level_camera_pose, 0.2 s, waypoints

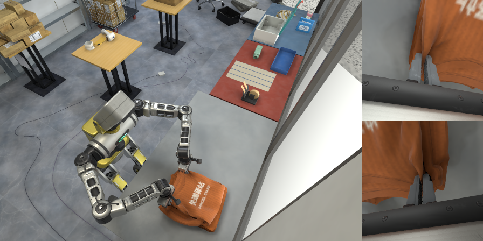R -56 1274 391, 12 99 -6, -41 0 -91, 4. L 48 1285 585, 12 99 -7, -41 -1 -91, 7. Base. Camera 1391, 1 80 60, 100 -1 0
R486818348512599494459500409004 L512821396512599493459499409007 B500500500

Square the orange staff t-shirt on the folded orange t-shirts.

R484819348512599494459499409000 L511821397512599494459500409007
